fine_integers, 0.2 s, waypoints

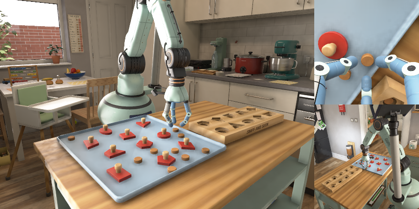R 408 -68 925, 0 0 -100, -3 100 0, 33, tips 0 -25 146, 21 12 146, -21 12 147. Base. Camera 1022 -637 1224, -76 59 -26, 61 79 0
40790,-6771,92474,-503,31408,-13,3323,0,-2472,14641,2132,1233,14636,-2127,1215,14658,0,0,0

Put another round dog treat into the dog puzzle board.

40790,-6770,91673,-502,31409,-14,3323,0,-2415,14637,2088,1225,14632,-2143,1213,14654,3,0,0
